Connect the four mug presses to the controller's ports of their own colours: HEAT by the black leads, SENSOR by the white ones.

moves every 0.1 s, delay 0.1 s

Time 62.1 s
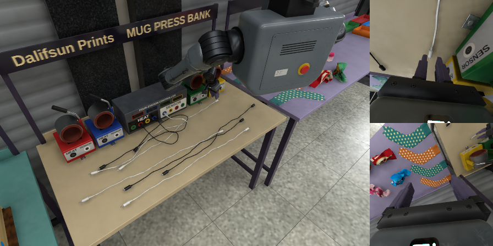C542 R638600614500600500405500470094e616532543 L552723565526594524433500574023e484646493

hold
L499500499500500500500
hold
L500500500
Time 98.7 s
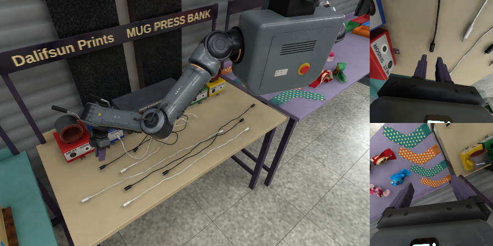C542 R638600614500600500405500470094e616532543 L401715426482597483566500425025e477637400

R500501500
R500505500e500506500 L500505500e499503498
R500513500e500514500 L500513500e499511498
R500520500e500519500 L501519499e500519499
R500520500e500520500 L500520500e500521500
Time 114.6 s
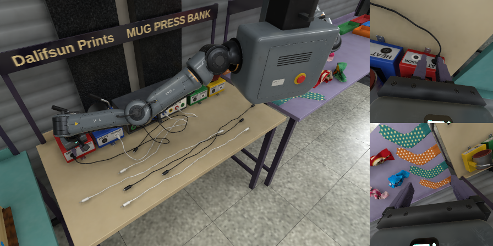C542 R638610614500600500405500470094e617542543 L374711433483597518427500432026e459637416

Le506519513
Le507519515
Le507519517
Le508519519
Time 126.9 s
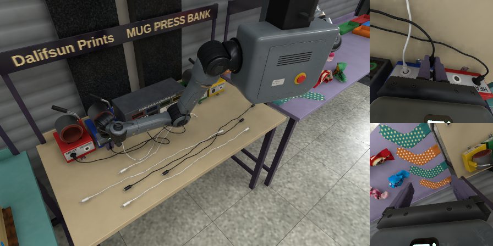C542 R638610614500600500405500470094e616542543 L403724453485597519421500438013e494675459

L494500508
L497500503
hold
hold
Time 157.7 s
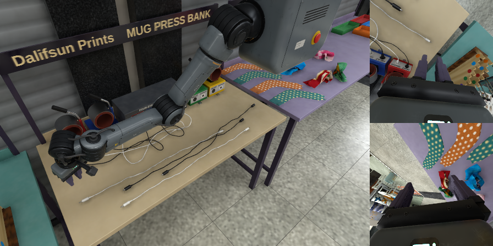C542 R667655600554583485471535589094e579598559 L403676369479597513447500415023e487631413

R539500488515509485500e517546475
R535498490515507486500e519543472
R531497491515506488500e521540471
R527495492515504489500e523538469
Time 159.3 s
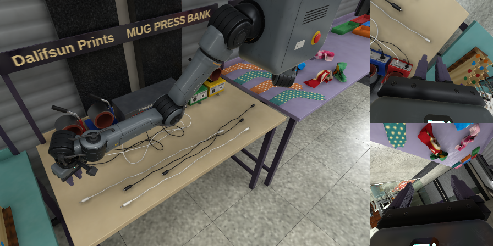C542 R693656588576554535483465592094e623647501 L403676369479597513447500415023e487631413

R489513486503496506500e524497466
R489513485502497506500e523495468
R489513483501497507500e522493470
R489513482500498507500e521492471
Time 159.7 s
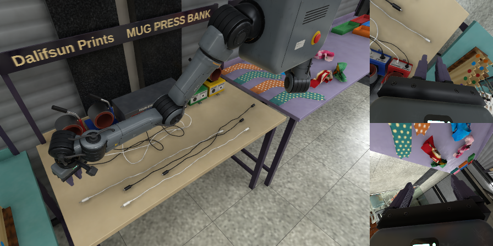C542 R688662581569560541482460590094e634646486 L403676369479597513447500415023e487631413

R489513481500498507500e520491473
R490512481499498507500e519490475
R491512481498499507500e516490478
R491511482498500507500e515489480
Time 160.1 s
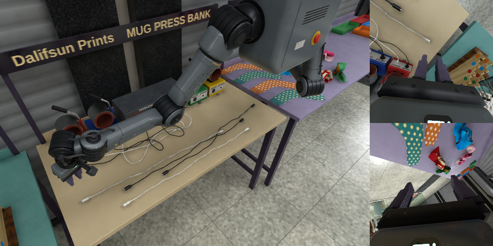C542 R683667572561567542484459589094e642642474 L403676369479597513447500415023e487631413

R492511481498500506500e514489482
R493509482498500505500e512490483
R494508483498501505500e510491486
R494507485498501505500e509491488
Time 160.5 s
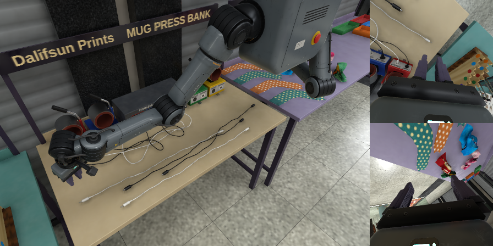C542 R680672564555573540487460591094e648637465 L403676369479597513447500415023e487631413

R495505487498501504500
R496504489498501503500e506494492
R497504491499500502500
R498503494499500502500
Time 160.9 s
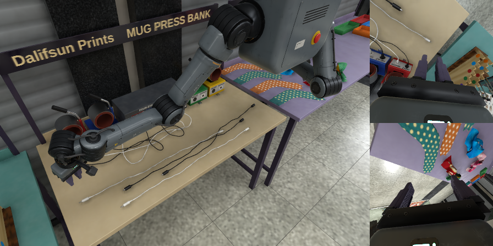C542 R678674559551577537491462592094e651634461 L403676369479597513447500415023e487631413

R498502496
hold
R500500499
hold
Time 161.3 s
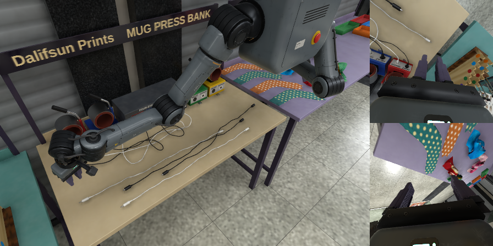C542 R677675557550578537492462592094e652632459 L403676369479597513447500415023e487631413

hold
hold
R499501501
R493504503500499502500e502503504
R481509506500499505500e501504506
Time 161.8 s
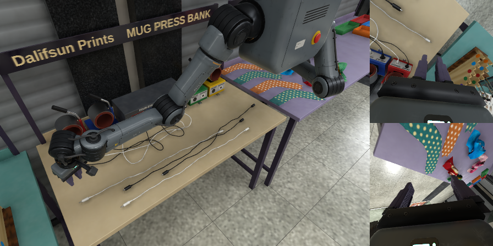C542 R676675557550579537492462592094e652632459 L403676369479597513447500415023e487631413

R468514509500498508500
R454518512500496511500e495506509
R441522512499495514500e497508511
R430523512498495516500e494509514
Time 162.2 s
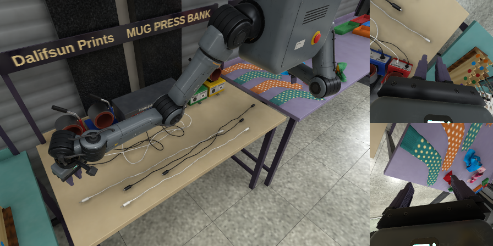C542 R660682562537585538493461592094e651635462 L403676369479597513447500415023e487631413

R417522510497494518500e492510516
R406520505496493520500e491510516
R398517497494492520500e489510518
R393512488493491519500e488510520
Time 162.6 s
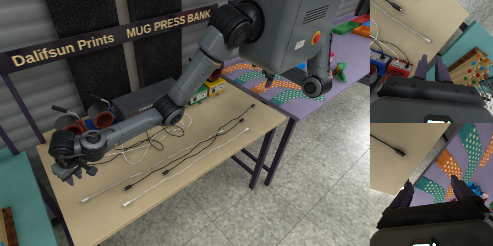C542 R622692565508593536495465593094e647639469 L403676369479597513447500415023e487631413

R391506479491490518500e486509520
R393502467489489516500e485509521
R399499456488488512500e483508521
R410497446488487508500e482506520
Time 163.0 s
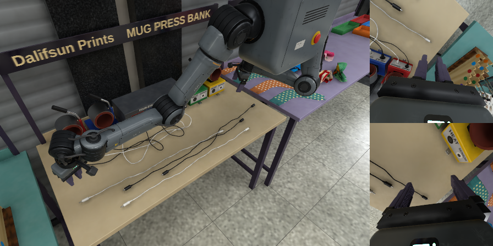C542 R575695553481596521487477596094e643644480 L403676369479597513447500415023e487631413

R423496439488487505500e482505518
R437498435489487501500e483505517
R454501434490487497500
R470504436493488493500e486502517
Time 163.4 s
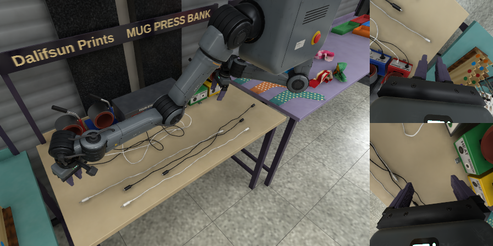C542 R544694526476597501469492595094e636647491 L403676369479597513447500415023e487631413

R483507440496489491500
R497511448499491489500e490502518
R506513456501492488500
R513515465503493487500e493500515
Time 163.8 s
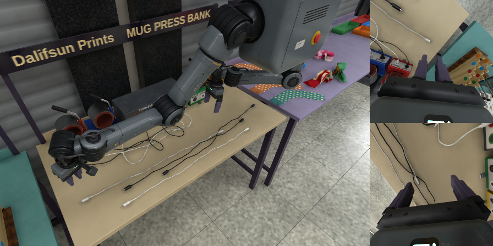C542 R538698501492600495455501589094e630648501 L403676369479597513447500415023e487631413

R517515474505494488500
R520515481506495489500
R520514488506497490500
R518512493506498492500
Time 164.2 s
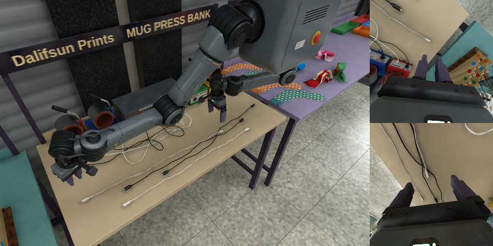C542 R546705491510599504448502585094e626647509 L403676369479597513447500415023e487631413

R515509497506498494500e500499507
R512507499505498495500
R507504499
hold
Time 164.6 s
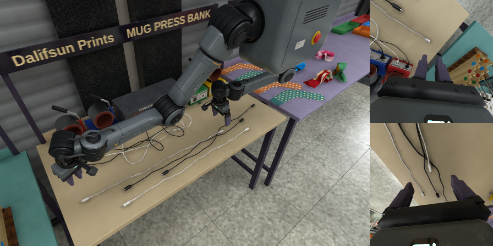C542 R552709490519597512446500584094e625647513 L403676369479597513447500415023e487631413

R501500500500500500500
hold
R500500500
hold
L499501501500499500500
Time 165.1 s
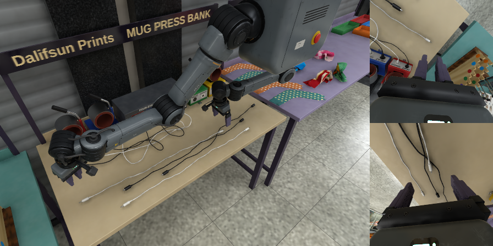C542 R553709490519597513446500584094e625647513 L403676369479597513447500415023e487631413

L496503503500497500500
L491508507501492500500
L485513512501487500500
L482519516501483499500
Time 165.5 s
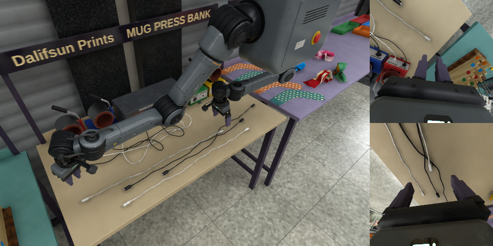C542 R553709489519597512446500584094e625647513 L400679371478597512455501411023e487631413

L481525518501479499500e502501495
L483531519501476500500
L486536518501474501500e505502496
L490541517500472501500
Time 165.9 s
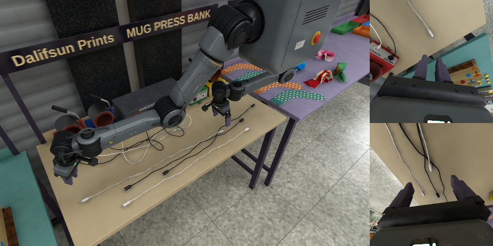C542 R553709489519597512446500584094e625647513 L392691379477597505487502401023e488632411

L495542513499471502500e506503496
L501543509498472503500e507503495
L506541503498474504500e506503496
L508537500497477504500e506503497
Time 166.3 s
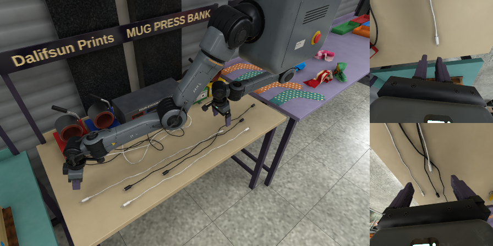C542 R553709489519597513446500584094e625647513 L391710384474596493530501404023e490632409

L509531498497481504500e505503497
L508524496498485505500
L507516495498490504500e504502498
L505510497498494502500
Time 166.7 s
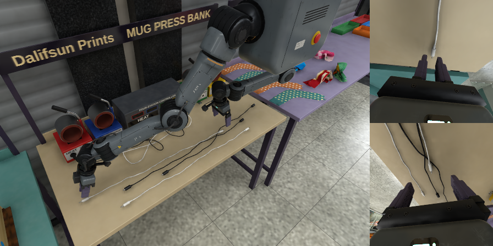C542 R553709490519597513446500584094e625647513 L394723382472594482554500416023e491634409

hold
hold
hold
hold
R500502500500500500460
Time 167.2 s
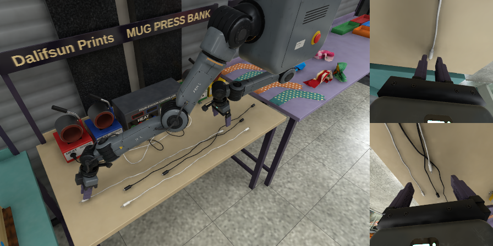C542 R553709490519597512446500584094e625647513 L395724382471593479557499418023e492634408

R500505500500500500460
R500509500500500500460
R500512499
R500515499500500500460
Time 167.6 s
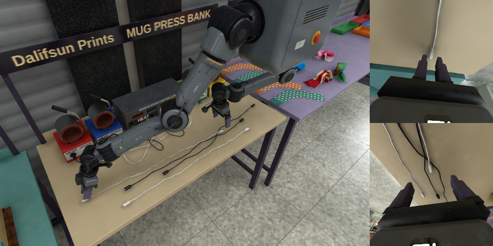C542 R553712489519597513446500584085e626647512 L395724382471593479557499418023e492634408

R499517500500500500460
R500517500500500500460
R500516500500500500472
R500514500
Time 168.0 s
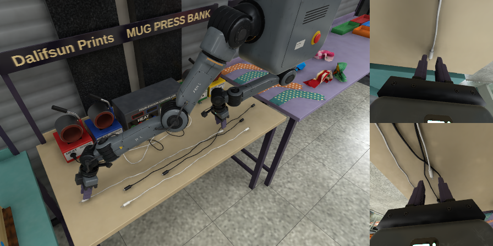C542 R553719489519597513446500584028e625647508 L395724382471593479557500418023e492634408

R499511500
R500508500
R500506500
hold
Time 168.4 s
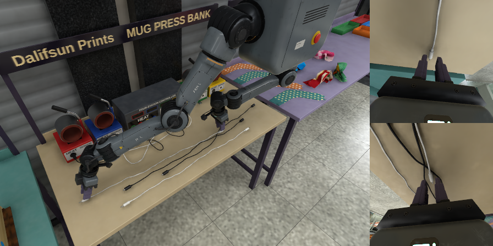C542 R552724489519597513446500584021e625647506 L395724382471593479557499418023e492634408

hold
hold
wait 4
R500503500 L500502500
R499505500 L499505500
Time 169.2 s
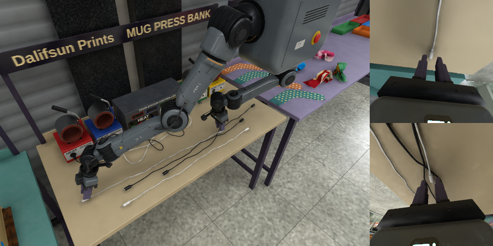C542 R552725489519597513446500584021e625647506 L395724382471593479557499418023e492634408

R499508499 L498508500
R498510499 L498510500
R499511499500499500500 L498511500
R499511499 L498510500
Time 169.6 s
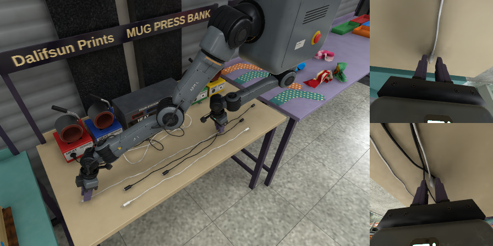C542 R552728489519597513445500584021e623647504 L394728382471594479557500418023e488632409

R498508499 L499508500
R498505500
L500502500
R501501500
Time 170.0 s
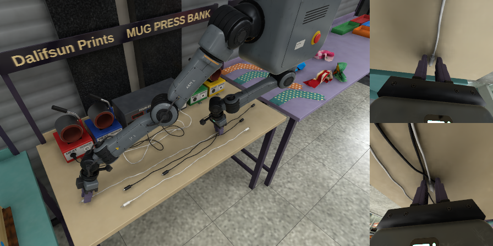C542 R551731489519597513445500583022e622647502 L394731382471593479557499418023e483628410

hold
hold
R501501500500500500479 L500500500500500500477
hold
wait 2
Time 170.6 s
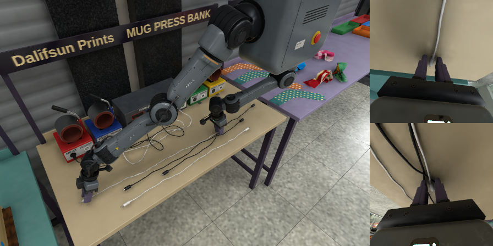C542 R551731489519597512445500583021e622647502 L394731382471593479557500418023e483628410

R500501501
hold
hold
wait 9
R500498501 L500495502
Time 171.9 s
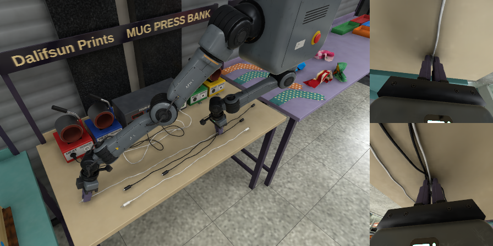C542 R551731489519597512445500583011e622647502 L394731382471593479557500418010e483628410

R500493501 L501489503
R501488502500499500500 L505482507500501500500
R501483503500498500500 L509476511500503500500
R500480506501495500500 L513474517500505500500
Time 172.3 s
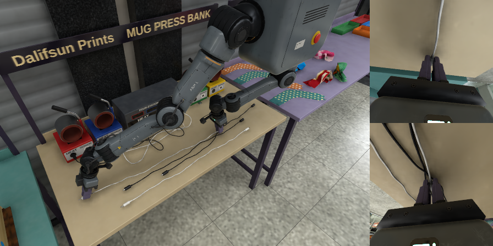C542 R551728489519597513444500583011e623647503 L394726383471593480556500417010e490633409

R500480509501493499500 L515473522500506500500
R501483512500492499500 L516476527501507500500
R501486513500490499500 L517481530501509500500
R501488514501490499500 L518485534500510500500
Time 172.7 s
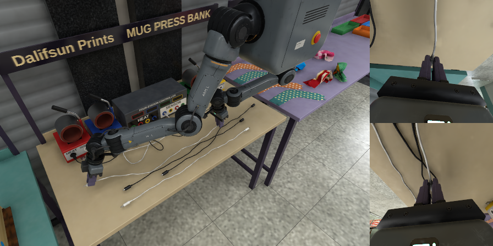C542 R552720493518597515437500577011e625647510 L401714393469593483549500413010e506641410

R501490515501490499500 L518488536500510500500
R501493516501490499500 L518490536500511499500
R501495515500490500500 L518492536500511499500
R500495514500489500500 L519493535500511500500e520504500
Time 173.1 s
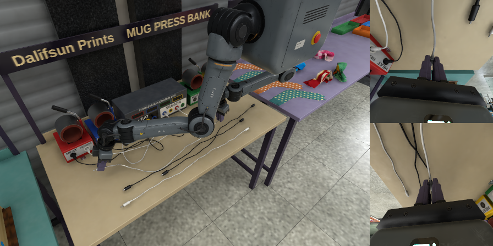C542 R552716499517597519425500566011e627647516 L409708408467593488534500406010e518645412

R500496515501489499500 L520495534500511500500
R500497515501490499500 L521496533500511500500
R500497515501490500500 L522496534501511500500
R501498515501490500500 L524496534501511500500
